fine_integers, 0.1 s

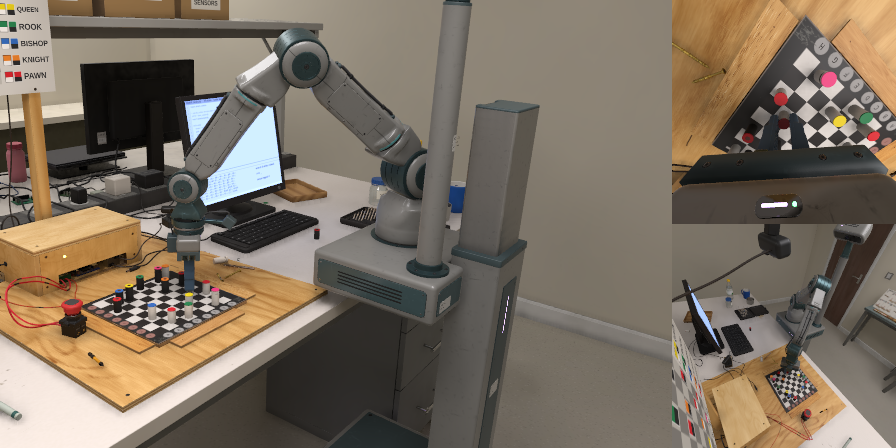R 376 393 38, 0 1 -100, -72 69 1, 15. Base. Camera -580 1248 622, 53 -78 -33, -82 -57 6
37590,39268,3770,-12338,28854,157,1540,0,0,0

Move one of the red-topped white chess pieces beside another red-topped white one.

37594,39289,3653,-12342,28860,164,2540,-7,2,1
